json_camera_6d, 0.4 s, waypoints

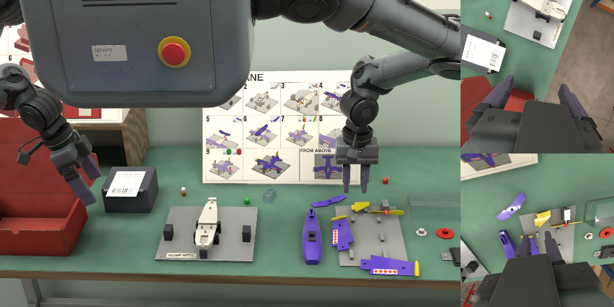R 299 78 1527, 5 88 48, 99 0 -11, 31. L -308 72 1409, 39 78 49, 8 50 -86, 94. Base. Camera 1737, -5 -86 -50
{"right": {"position": [0.299, 0.078, 1.527], "rotation": [0.096, -0.479, 0.873, 0.994, 0.000, -0.109], "gripper": 0.031}, "left": {"position": [-0.308, 0.072, 1.409], "rotation": [0.917, -0.375, -0.136, 0.076, 0.500, -0.863], "gripper": 0.094}, "base": [0.000, 0.000, 0.000]}

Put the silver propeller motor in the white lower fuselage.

{"right": {"position": [0.380, 0.085, 1.549], "rotation": [0.096, -0.470, 0.878, 0.994, 0.001, -0.109], "gripper": 0.031}, "left": {"position": [-0.308, 0.072, 1.409], "rotation": [0.917, -0.374, -0.136, 0.076, 0.500, -0.863], "gripper": 0.094}, "base": [0.000, 0.000, 0.000]}
